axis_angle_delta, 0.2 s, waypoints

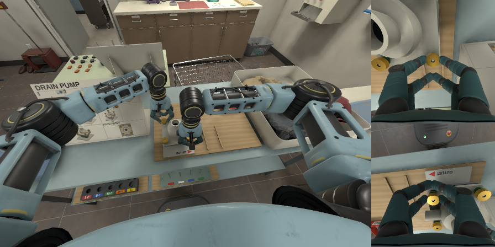R 362 -63 117, 0 0 -100, 11 99 0, 0, tips 19 -8 126, 19 2 124, -19 18 130, -19 -18 130. L 505 37 117, -1 0 -100, 11 99 0, 19, tips 19 17 130, 19 -18 131, -19 -5 126, -19 5 126. Base. Head -9 54. Camera 125 -10 583, 57 -9 -82, -15 -99 0

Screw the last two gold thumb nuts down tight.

right position: 0.1 -0.1 0.1; rotation: 0.35 -0.21 0.91 0.4; thumb: 0.0 0.9 -0.4; index: 0.0 -1.3 -0.8; middle: 0.0 -3.1 -1.8; ring: 0.0 3.2 -1.8
left position: 0.1 -0.1 0.0; rotation: 0.05 -0.23 0.97 0.4; gripper: 0.5; thumb: 0.0 -1.5 -0.6; index: 0.0 2.4 -1.2; middle: 0.0 1.3 -0.8; ring: 0.0 -1.4 -0.8
base: 0.0 0.0 0.0
